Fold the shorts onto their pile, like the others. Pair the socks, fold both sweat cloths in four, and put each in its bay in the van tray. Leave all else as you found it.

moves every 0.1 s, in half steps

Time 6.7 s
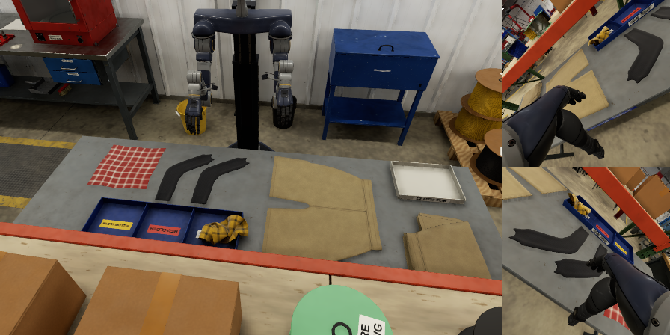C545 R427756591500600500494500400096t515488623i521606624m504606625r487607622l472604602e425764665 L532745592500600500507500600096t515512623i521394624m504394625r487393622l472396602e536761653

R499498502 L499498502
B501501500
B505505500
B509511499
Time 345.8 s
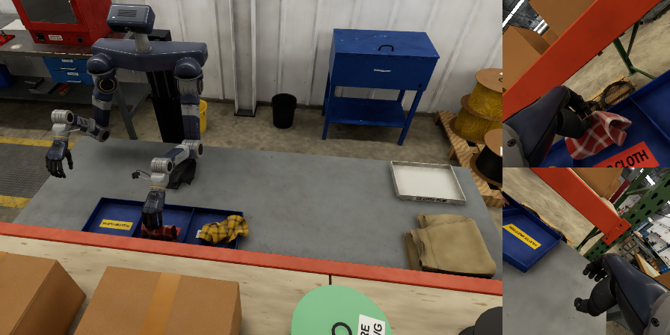C545 R289755507499598482490482402050t515514624i521579626m504579625r487580622l473581610e293766593 L396767441495595469514532594000t515458622i521443625m504443624r487446622l473444609e423760549

L501518496
L501516496498500501500
L499512496496500501500
L501508498
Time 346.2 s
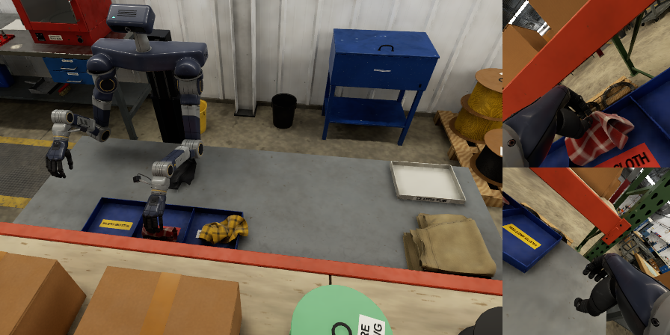C545 R289755507499598482490482402050t515514624i521579626m504579625r487580622l473581610e293766593 L396770440495594466514534593000t515458622i521443625m504443624r487446622l473444609e423761550

L500504500
hold
hold
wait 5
L501492502498500499500
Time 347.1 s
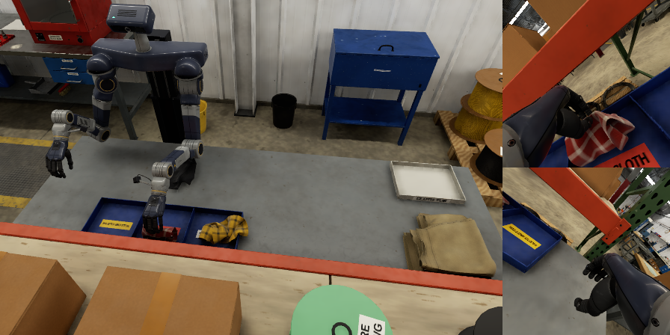C545 R289755507499598482490482402050t515514624i521579626m504579625r487580622l473581610e293766593 L396771440496594466514534593000t515458622i521443625m504443624r487446622l473444609e423761551

L501486502494498498500
L499482502493498496500
L500478500491498495500
L501478498489496495500
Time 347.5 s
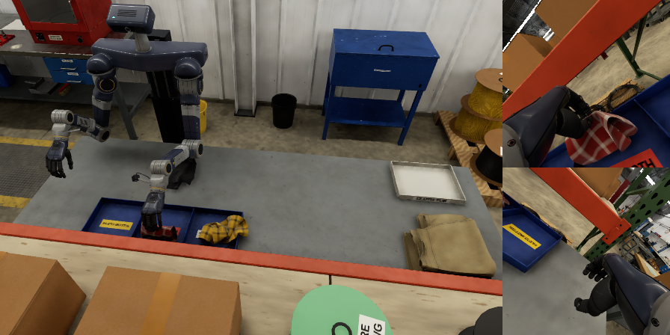C545 R289755507499598482490482402050t515514624i521579626m504579625r487580622l473581610e293766593 L396766439499592460514539591000t515458622i521443625m504443624r487446622l473444609e423762551

L498480499489496495500
L498482499489496495500
L499484498489496495500
L499484496491496495500
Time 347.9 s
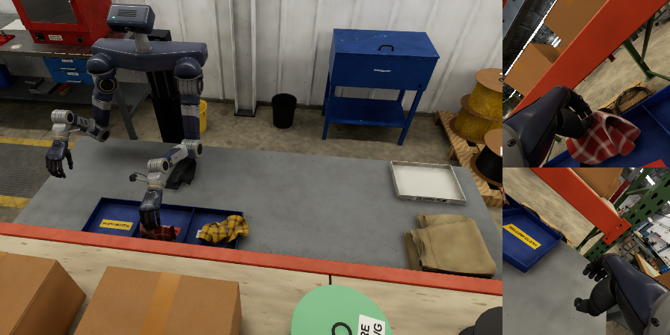C545 R289755507499598482490482402050t515514624i521579626m504579625r487580622l473581610e293766593 L395763438503589454513545588000t515458622i521443625m504443624r487446622l473444609e422762552

L499486496492496493500
L500486494490496493500
L498488491490496493500
L498490491491496495500
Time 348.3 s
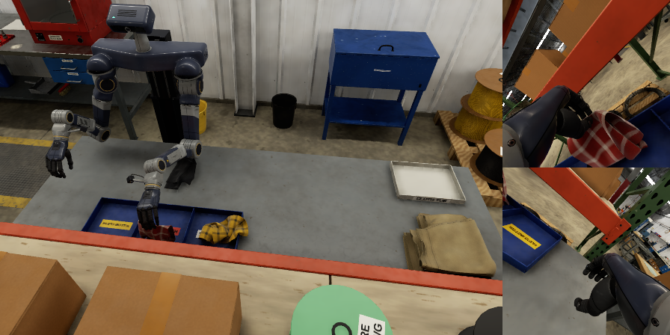C545 R289755507499598482490482402050t515514624i521579626m504579625r487580622l473581610e293766593 L395760436510584447513551585000t515458622i521443625m504443624r487446622l473444609e421762552

L498490493493496496500
L500494494495498496500
L499496496496498499500
hold
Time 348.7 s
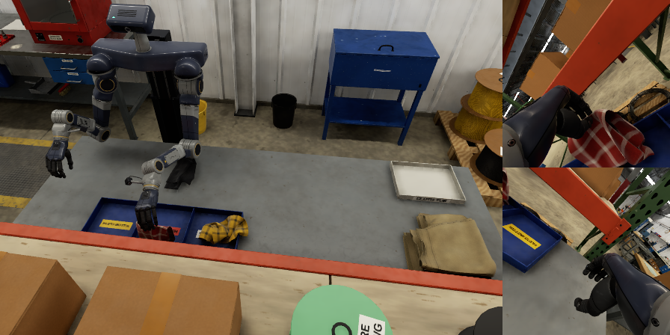C545 R289755507499598482490482402050t515514624i521579626m504579625r487580622l473581610e293766593 L395759434513582445512554583000t515458622i521443625m504443624r487446622l473444609e420762551

L501496502498500499500
L501498502
hold
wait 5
L501502504
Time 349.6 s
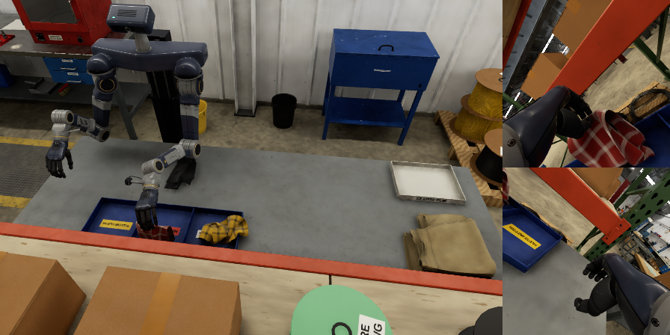C545 R289755507499598482490482402050t515514624i521579626m504579625r487580622l473581610e293766593 L395759434513582444512554583000t515458622i521443625m504443624r487446622l473444609e420762551

L502508507
L504514509
L503518511
L502520513
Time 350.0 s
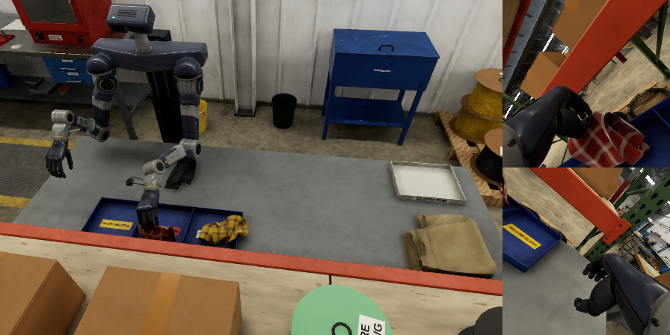C545 R289755507499598482490482402050t515514624i521579626m504579625r487580622l473581610e293766593 L395762436513582444512554583000t515458622i521443625m504443624r487446622l473444609e420763554

L502520513
L502520513
L502518513
L502518515502500501500
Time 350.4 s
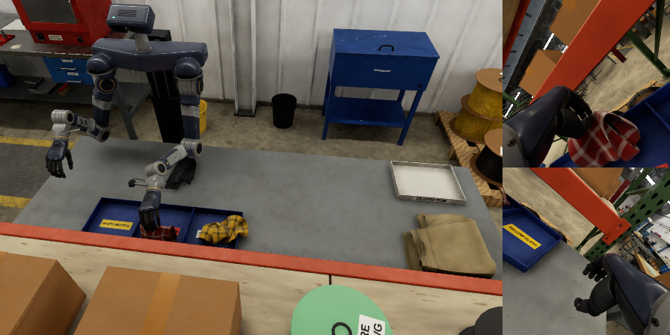C545 R289755507499598482490482402050t515514624i521579626m504579625r487580622l473581610e293766593 L395767438513582444512554583000t515458622i521443625m504443624r487446622l473444609e421765557

L504516516
L504516516502502501500
L504514516501502502500
L504516516503502503500
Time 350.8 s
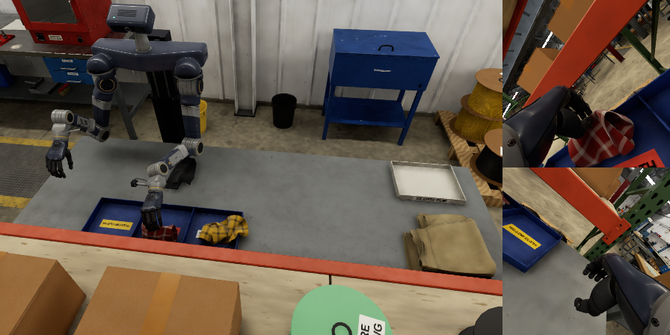C545 R289755507499598482490482402050t515514624i521579626m504579625r487580622l473581610e293766593 L396770442512583445512553584000t515458622i521443625m504443624r487446622l473444609e421767561

L506518516503502503500
L504516516503502503500
L503516518
L503514518501502502500
